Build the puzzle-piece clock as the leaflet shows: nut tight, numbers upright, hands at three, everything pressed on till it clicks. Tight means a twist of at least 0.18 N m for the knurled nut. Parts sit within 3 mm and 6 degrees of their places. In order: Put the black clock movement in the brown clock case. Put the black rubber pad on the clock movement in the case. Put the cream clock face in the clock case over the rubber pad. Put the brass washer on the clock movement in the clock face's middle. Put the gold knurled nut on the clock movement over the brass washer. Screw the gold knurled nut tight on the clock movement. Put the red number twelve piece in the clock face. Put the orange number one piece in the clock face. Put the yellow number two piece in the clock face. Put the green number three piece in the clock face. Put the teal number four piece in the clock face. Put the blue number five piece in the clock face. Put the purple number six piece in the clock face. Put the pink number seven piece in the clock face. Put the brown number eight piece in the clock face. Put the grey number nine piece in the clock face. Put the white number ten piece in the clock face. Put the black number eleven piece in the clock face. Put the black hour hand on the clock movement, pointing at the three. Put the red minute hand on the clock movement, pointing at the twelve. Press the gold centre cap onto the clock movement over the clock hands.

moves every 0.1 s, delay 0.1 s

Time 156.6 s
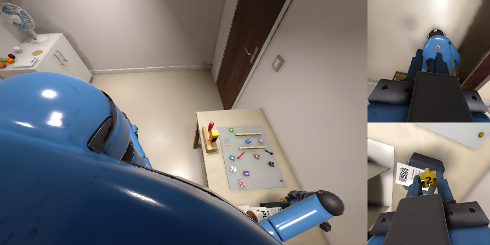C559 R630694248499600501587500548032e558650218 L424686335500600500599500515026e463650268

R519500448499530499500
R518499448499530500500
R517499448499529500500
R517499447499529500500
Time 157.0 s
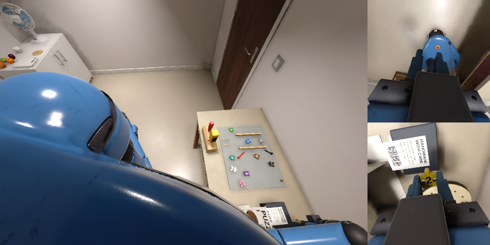C559 R638694225500600501600500505032e559650217 L424686335500600500599500515026e463650268

R518499446499530500500
R519498446499530500500
R519498446499530500500
R518498447499530500500
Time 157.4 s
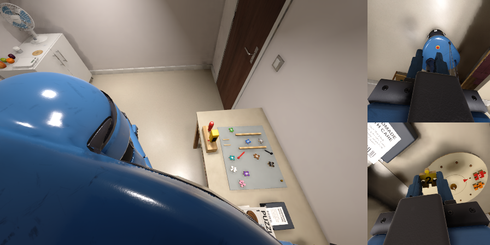C559 R645694201500600501592501461032e566649214 L424686335500600500599500515026e463650268

R519499448499529500500
R520500449499529500500
R519500448499530500500
R518500447499530500500
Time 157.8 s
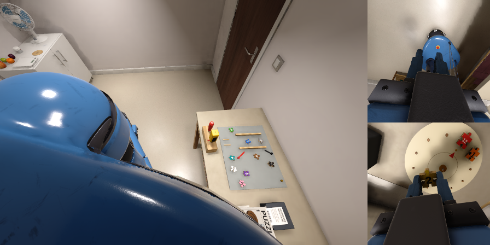C559 R653694179500600501565501424032e578646207 L424686335500600500599500515026e463650268

R518501447499529500500
R517501447499529499500
R517500450499527499500
R516500456500524500500
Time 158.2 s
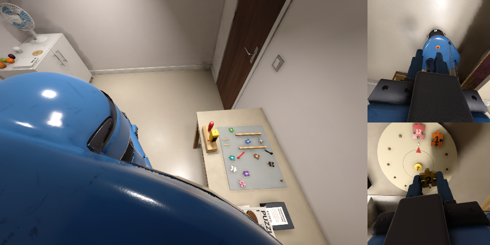C559 R660694155500600500525500403032e590640196 L424686335500600500599500515026e462650268

R512505470500517500500
R506513483499510499500
R502521493
R500525499
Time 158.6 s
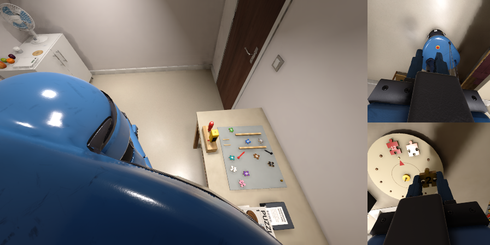C559 R665699144500600500503500400032e597633187 L424686335500600500599500515026e462650269

R499521501500500500500
R500513501
R501505500
R500501500
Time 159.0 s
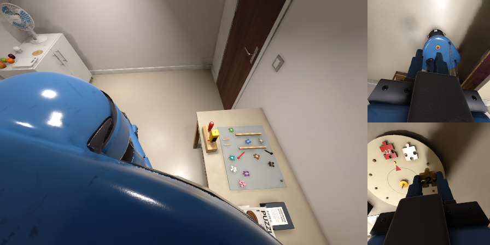C559 R665707144500600500503500400032e599632186 L424686335500600500599500515026e463650268

hold
hold
R500502500 L500502500
R500509500e500509500 L500509500e500509500
R500516500e500518500 L500516500e500518500
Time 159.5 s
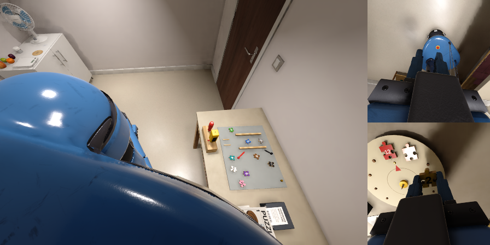C559 R665707143500600500503500400032e599632186 L424686335500600500599500515026e463650268

R500519500e500522501 L500519500e500521501
R501516500e500518500 L500516500e500518500
R500509500e500510500 L500509500e500510500
hold
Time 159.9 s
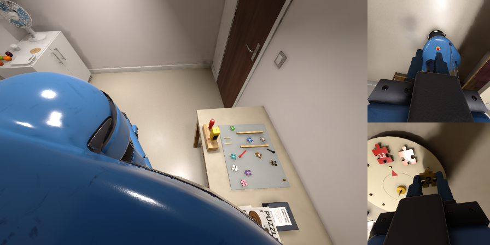C559 R665707144500600500503500400032e599632186 L424686335500600500599500515026e463650268

hold
hold
hold
R500501500500500500490
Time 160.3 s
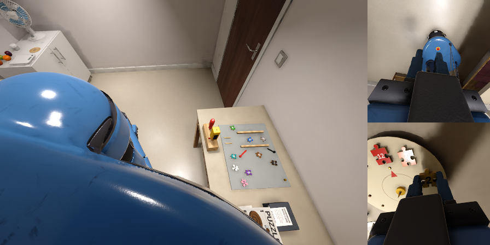C559 R665707144500600500503500400032e599632186 L424686335500600500599500515026e463650268

R501506502
R501512503
R500518502
R500521500
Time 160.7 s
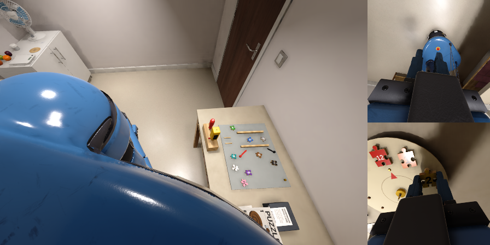C559 R665709144500600500503500400031e600631186 L424686335500600500599500515026e463650268

R500517499
R500511499
R500508500
R500506500
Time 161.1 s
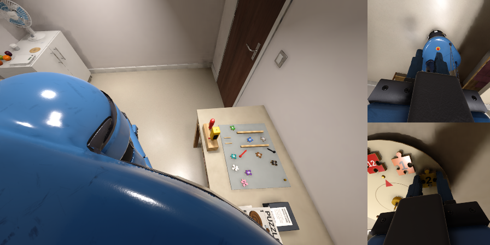C559 R665717144500600500503500400031e602629184 L424686335500600500599500515026e463650268

R500507500
hold
hold
R500505500
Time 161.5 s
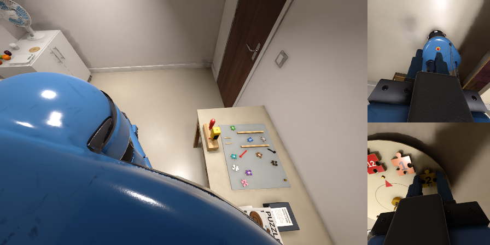C559 R666717144500600501503501400031e604627183 L425686334500600500599500515026e463650268

R500503500499500500515
R500503500499500500510
hold
hold
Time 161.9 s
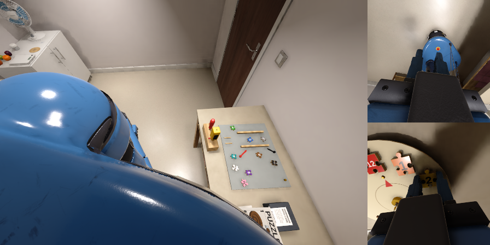C559 R665717144500600500503500400031e603628184 L424686335500600500599500515026e463650268

R500499499
R500491500
R500483504500501500503
R503477513500503500500
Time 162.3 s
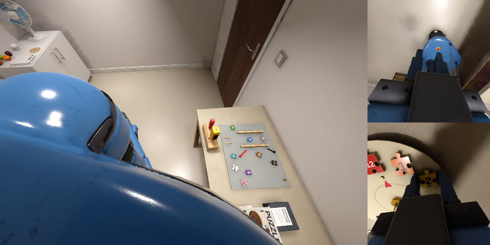C559 R665716144500600500503500400041e602629184 L424686335500600500599500515026e462650268

R506475523500506500500
R508484533500508500500
R508494537500509501500
R506499530501507501500 L500500500
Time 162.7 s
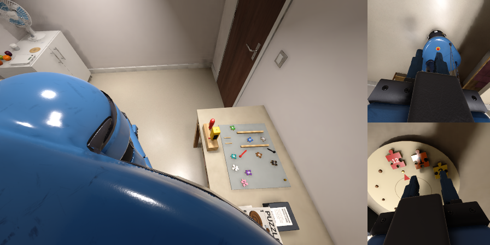C559 R668707153501600500495500400044e598634191 L424686335500600500599500515026e463650268

R505500518501504500500
R503500508
hold
R499500500500500500500
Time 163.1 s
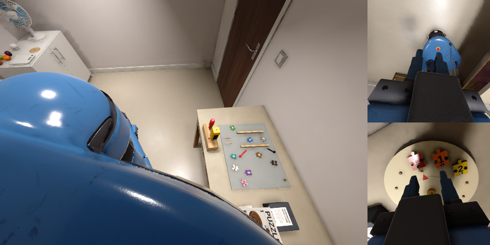C559 R670707162500600500488500401044e598635195 L424686334500600500599500515026e462650268

hold
hold
B504503500
B512508501
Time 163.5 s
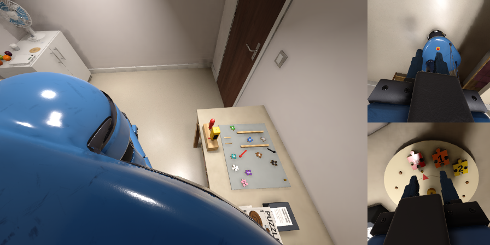C559 R670707162500600500488500401044e598636195 L424686335500600500599500515026e463650268

B520513501
R500498504 B526517500
B532521500
B536524500
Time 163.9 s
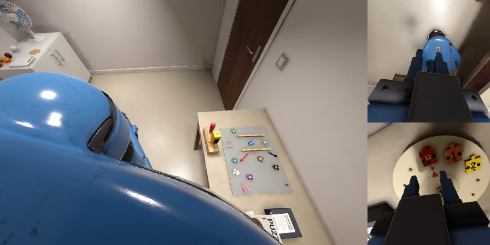C559 R670707163500600500488500401044e598636197 L424686335500600501599500515026e463650270

B537525500
B537525500
B536523500
B532521500
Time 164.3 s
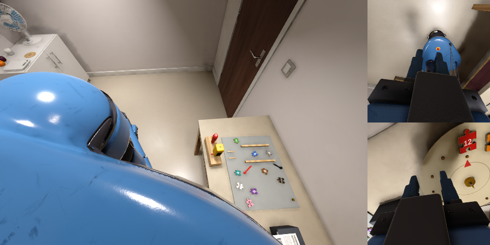C559 R670707162500600500488500401044e598636195 L424686334500600500599500515026e463650268

B527518501
B521514501
B513508500
B505503500
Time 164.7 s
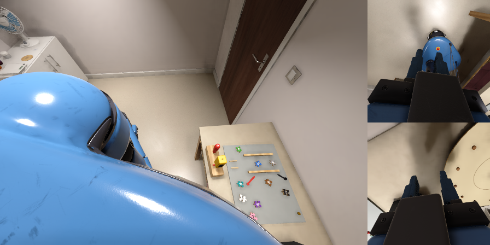C559 R670706162500600500488500401044e598635194 L424686334500600500599500515026e463650267

hold
hold
hold
hold
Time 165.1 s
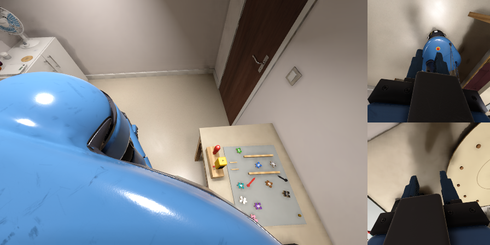C559 R670707163500600500488500401044e598636196 L424686335500600500599500515026e463650269

hold
hold
hold
hold
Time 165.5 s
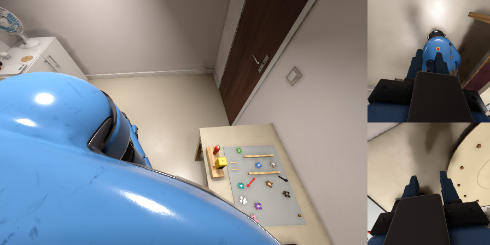C559 R670707162500600500488500401044e598636195 L424686334500600500599500515026e463650268

R500500507500501500500
R500500518500503500500
R500500532500506500500
R500500544500508500500
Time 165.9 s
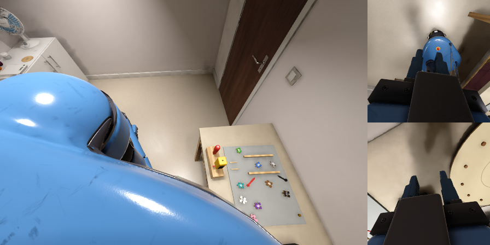C559 R669707167500600500486500401044e597637198 L424686335500600500599500515026e463650269

R499500552500509500500
R499500554500510500500
R499501554500510500500
R499502554501510500500
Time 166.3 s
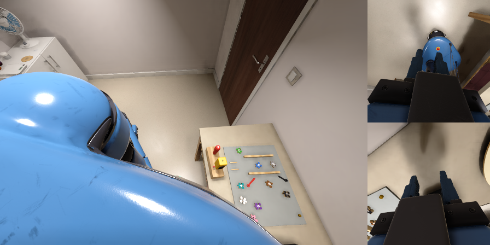C559 R670707188500600499472499404044e592641206 L424686334500600500599500515026e463650268

R498503553501510500500
R494502551501510500500
R484501550500510500500
R476501548500510500500
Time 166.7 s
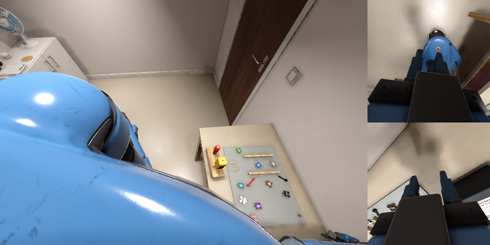C559 R668708212500600500457500410044e588643215 L424686335500600500599500515026e462650268

R472502546501510500500
R471502545501510500500
R471502544501511500500
R472501544501511500500
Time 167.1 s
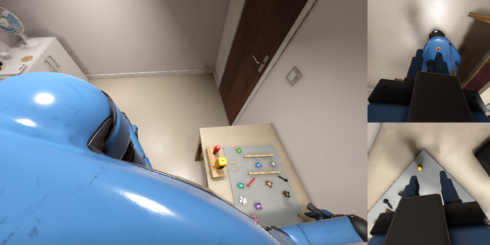C559 R657708233500600500444500417044e578647220 L424686335500600500599500515026e463650268

R473501546500510500500
R472501547500510500500
R470501547501511501500
R470501546501511501500
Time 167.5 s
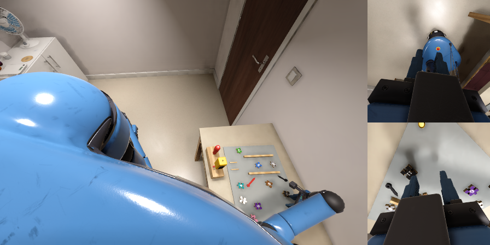C559 R644709253500600499431500428044e570648223 L424686335500600500599500515026e463650268

R470502546501510500500
R471501545501510500500
R472501545501511500500
R473501546501511500500
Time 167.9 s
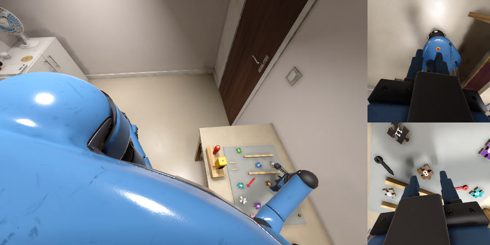C559 R631710274500600500420500440044e567649226 L424686335500600500599500515026e463650268

R472501546500511501500
R472501545500510501500
R473501545501510500500
R473501546501511500500
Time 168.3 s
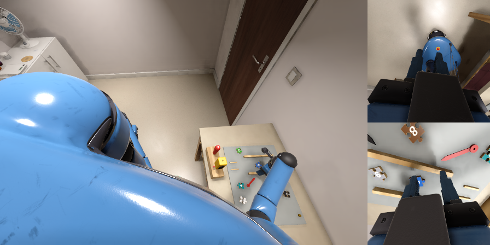C559 R618710294500600499411500454044e567647233 L424686335500600500599500515026e463650268

R472500546501511501500
R472499545501510501500
R473499544501510500500
R475501541500509500500
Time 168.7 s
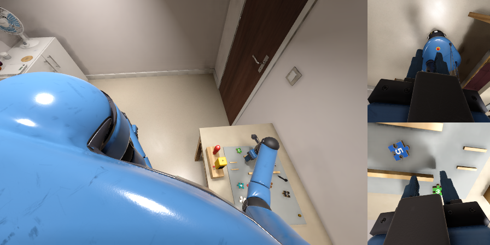C559 R606711314500600500405500469044e568644244 L424686335500600500599500515026e463650268

R481506532500507500500
R489510521501505500500
R495508510
hold
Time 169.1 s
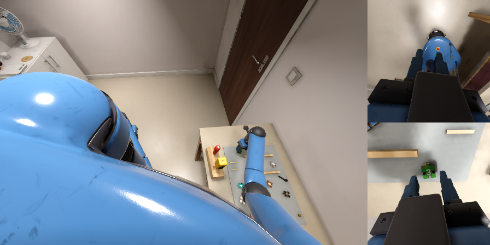C559 R597713328500600500402500480044e569639255 L424686334500600500599500515026e463650268

hold
hold
hold
R501508499
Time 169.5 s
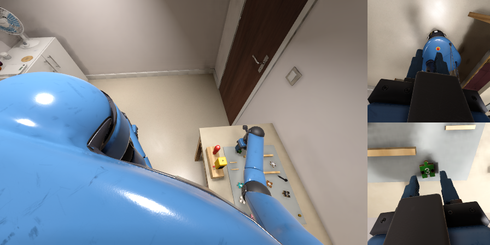C559 R597714329500600500402500481044e568639256 L424686335500600500599500515026e463650268

R503516498
R502518498
R501517499
R500511499
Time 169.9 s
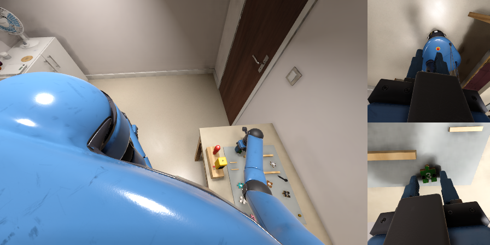C559 R598720329500600500402500481044e569638257 L424686335500600500599500515026e463650268

R500504499500500500485
hold
R499500500
hold
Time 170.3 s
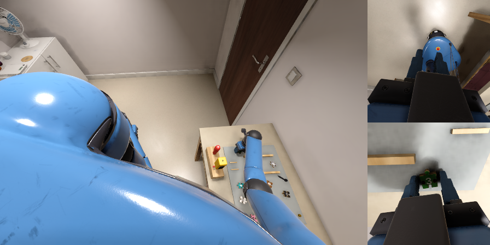C559 R598723328500600500402500481044e570638258 L424686335500600500599500515026e463650268

R500501500
hold
hold
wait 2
R500491500
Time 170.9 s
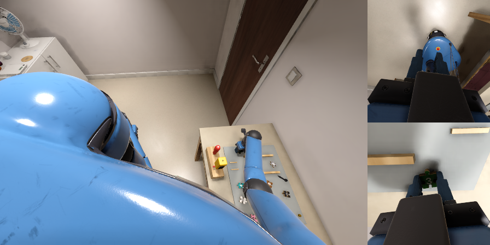C559 R598723329500600500402500481032e570638258 L424686335500600500599500515026e463650268

R499479500
R499464500
R500453500
R500447501
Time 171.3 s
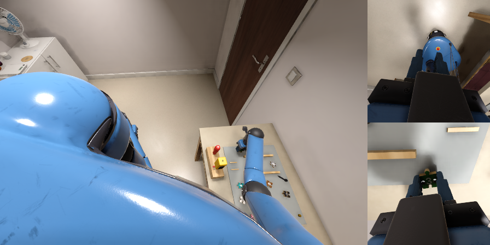C559 R597714328500600500402500481032e568640255 L424686334500600500599500515026e462650268

R501447500
R503449497499499500500
R507454492499498500500
R514467479499495501500
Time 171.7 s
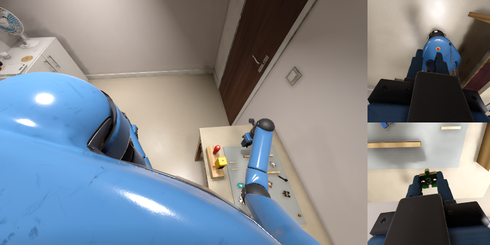C559 R598691328501600501402501480032e568640254 L424686335500600500599500515026e463650268

R521480466499492501500
R528490457500491500500
R532497451500490500500
R533500448499489500500
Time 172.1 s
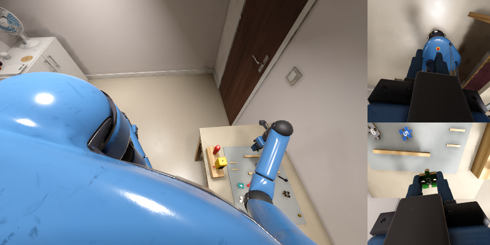C559 R607680315500600501405500470032e570643247 L424686334500600500599500515026e463650268

R534500447499488500500
R534500447500488499500
R534500448500488498500
R535500448500488498500
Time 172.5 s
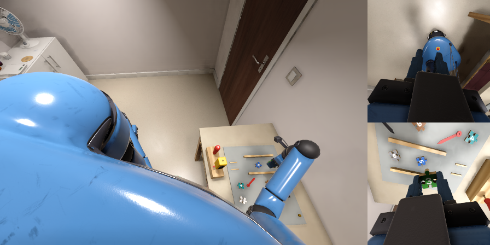C559 R621680292500600501411501454032e570646235 L424686335500600500599500515026e463650268

R536500448499489499500
R536501448499489499500
R535502448499488499500
R533502448498488500500
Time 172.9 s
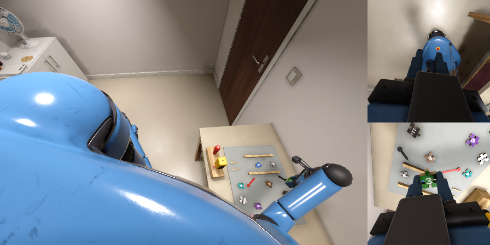C559 R637680269502600502421502439032e572647228 L424686335500600500599500515026e463650268

R532502447498489500500
R529501445499489501500
R525500444499488501500
R520500442499488500500
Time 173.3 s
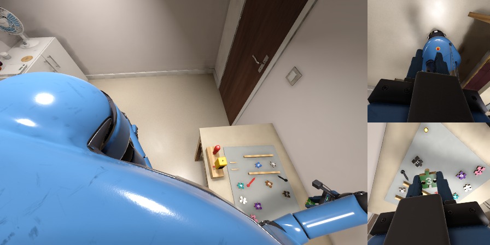C559 R651681246500600501433501426032e577646223 L424686335500600500599500515026e463650268

R516501440499488500500
R516501440499488500500
R518501441499488500500
R519501440499487499500
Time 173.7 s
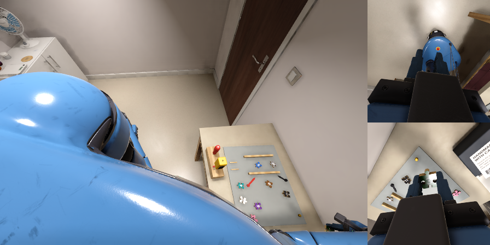C559 R658681220500600501447501415032e582645217 L424686335500600500599500515026e463650268

R519501440499488499500
R518500440499488500500
R517499439499488500500
R517499439499488500500
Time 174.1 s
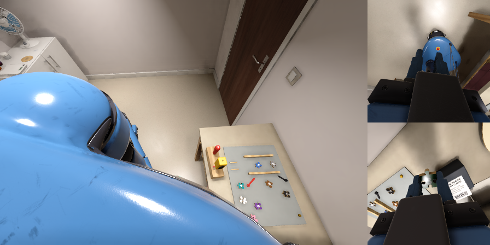C559 R666681194500600501464500407032e590642208 L424686335500600500599500515026e463650268

R516499439499488500500
R512500440500488499500
R506501442500489499500
R493499445499490500500
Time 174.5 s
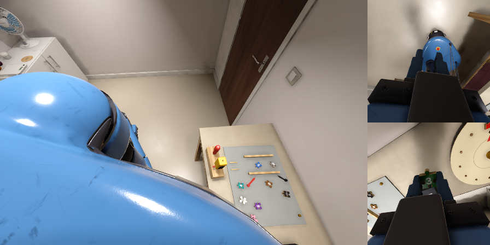C559 R672681167500600501482501402032e599635197 L424686335500600500599500515026e462650268

R481498447499491500500
R472498448499492499500
R468499449499492500500
R471502456500493500500
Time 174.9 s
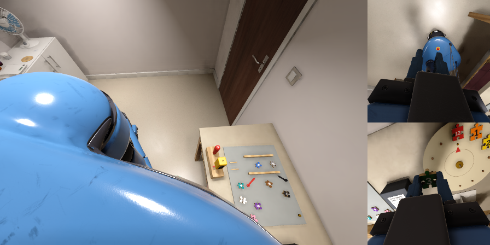C559 R665681143500600500496500400032e598632186 L424686335500600500599500515026e462650268

R477508464500495500500
R485520477499497500500
R492532489
R497543497
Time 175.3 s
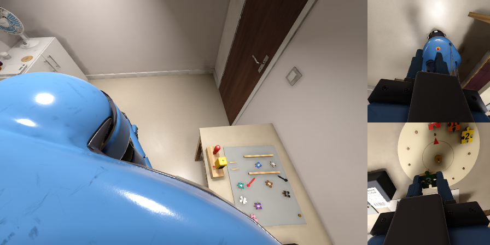C559 R655685127500600500504500400032e595632180 L424686335500600500599500515026e463650269

R499546500
R500538501
R501525501
R500512500
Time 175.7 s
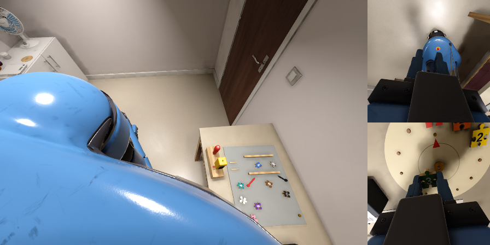C559 R654704126500600500504500400032e595631178 L424686335500600500599500515026e462650268

R500504500
R500500501500499500500
R500499501
R500499500500500500500
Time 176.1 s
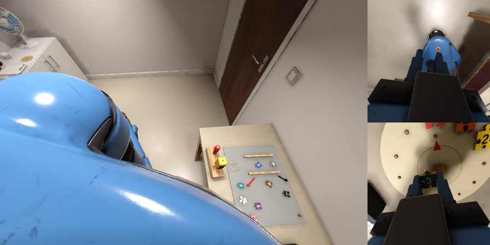C559 R654707127500600500505500400032e595630178 L424686335500600500599500515026e463650268

hold
B495497500
B487491500
B478486499
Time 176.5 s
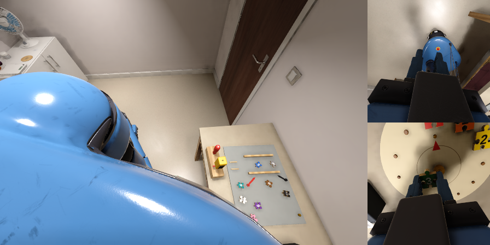C559 R654707126500600500505500400032e595630178 L424686334500600500599500515026e463650268

B472482499
B468478499
B466477499
B467479499
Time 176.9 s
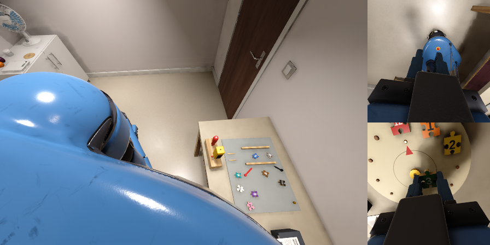C559 R654707127500600500505500400032e595630181 L424686335500600500599500515026e463650271

B472482499
B479486499
B488492499
B496497500
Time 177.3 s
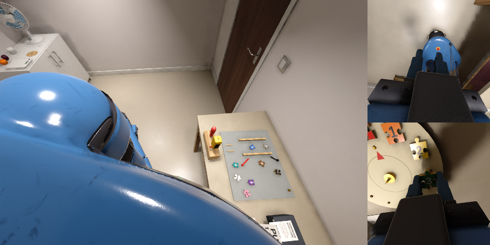C559 R654707127500600500505500400032e595630180 L424686335500600500599500515026e463650270

hold
hold
hold
hold
